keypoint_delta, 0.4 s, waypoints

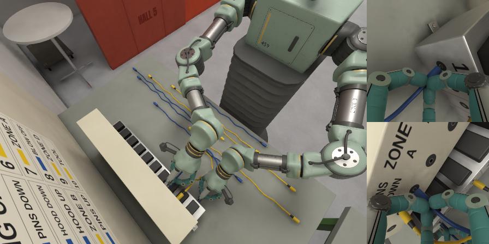R -56 649 116, -46 77 -45, 55 64 54, 3, tips 0 -6 129, 10 4 133, -10 4 133. L 52 785 79, -46 77 -45, -55 -64 -54, 3, tips 0 7 129, 10 -4 133, -10 -3 133. Base. Camera 839, -3 88 48, 100 3 0

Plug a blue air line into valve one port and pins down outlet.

R497498496503502503498496498t500501500i491496493m510496492 L497498495502503503497497498t500497499i489505492m512505492 B500500500
